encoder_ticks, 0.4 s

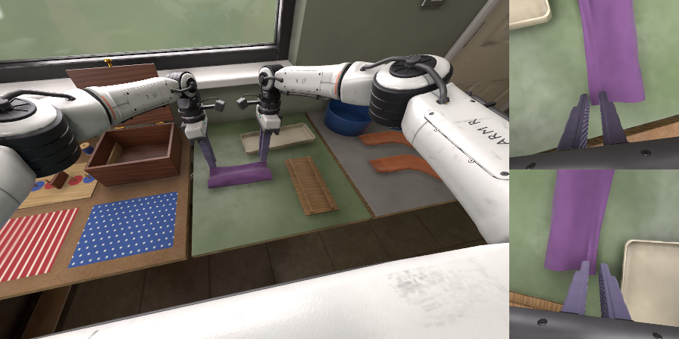R joints 92 12 -113 48 -62 80 -59, 561 -117 36, -19 11 -98, 98 2 -19, 16. L joints 89 5 -109 42 -65 83 -57, 562 68 36, -19 -10 -98, -98 2 19, 17. Torso joints 307. Base. Head -10 52. Camera 144 -13 499, 61 -11 -79, -17 -98 0
3093,2186,758,2597,1347,2963,1371,16,3064,2105,810,2525,1309,2987,1400,17,307,0,0,2048,1933,2640

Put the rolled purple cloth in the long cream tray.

3110,2190,763,2606,1346,2971,1378,24,3082,2117,815,2546,1308,2990,1409,16,307,0,0,2048,1932,2639
